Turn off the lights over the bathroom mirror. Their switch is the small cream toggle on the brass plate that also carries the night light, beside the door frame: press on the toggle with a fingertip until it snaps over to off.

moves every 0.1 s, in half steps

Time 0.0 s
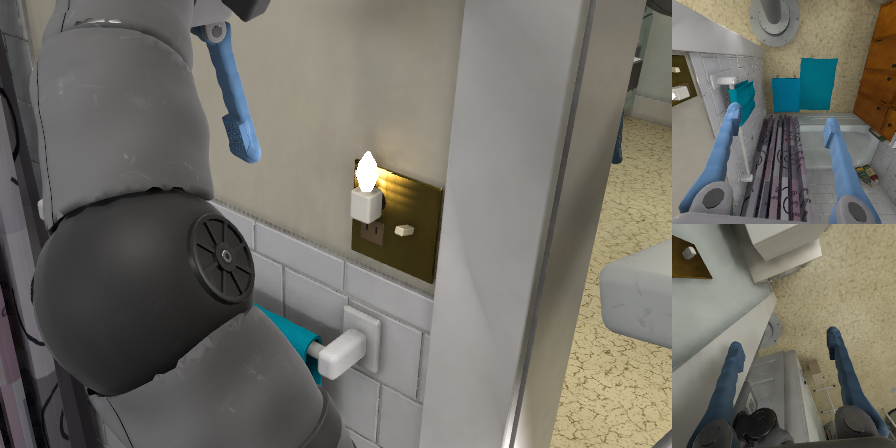C529 R579609479498600501575501566124e649559437 L468573395501600501425501434124e478551325

L500500500500500500490
L502500502500504500500
L504502504498510500479
L509504507498520502500
L515508510496528502487
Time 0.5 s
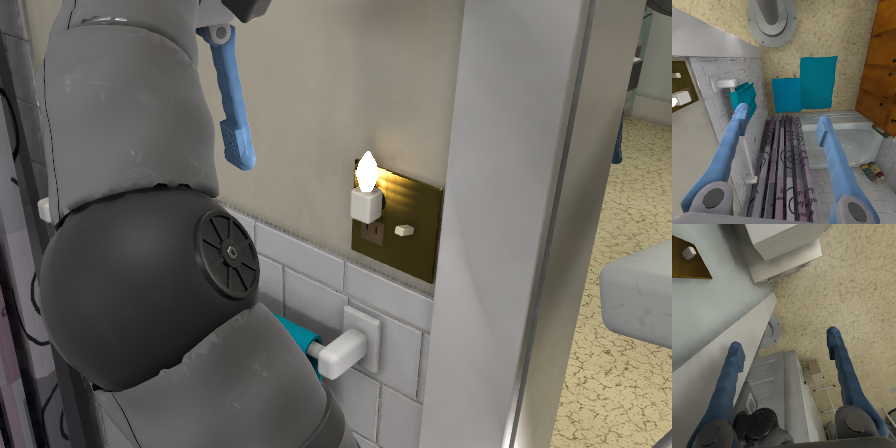C529 R579609479498600501575501566124e649559437 L469573395500600501421501439098e479551326

L519510512496536502500
L522512514496544502490
L522514516498548502500
L524514518498550502490
L524514520500552502500
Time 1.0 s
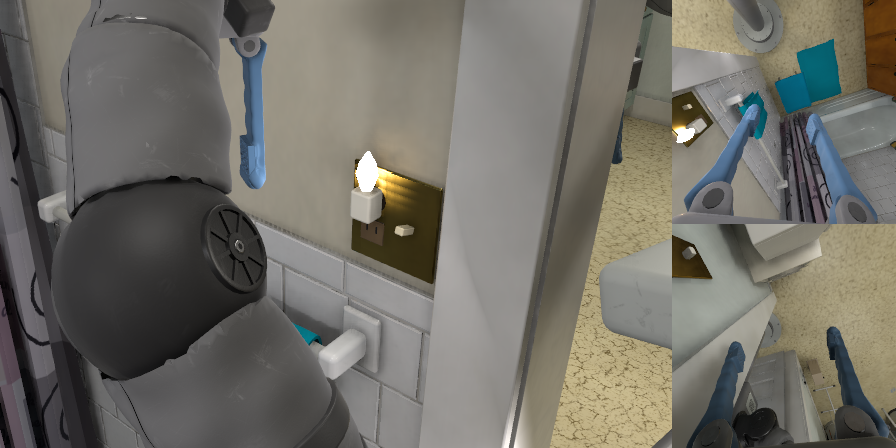C529 R579609479498600501575501566124e649559437 L473575398499600499408498462072e480551328

L526512519500552502490
L526512517502552502500
L524514518502550502489
L524516518504550502500
L524516520504550500490
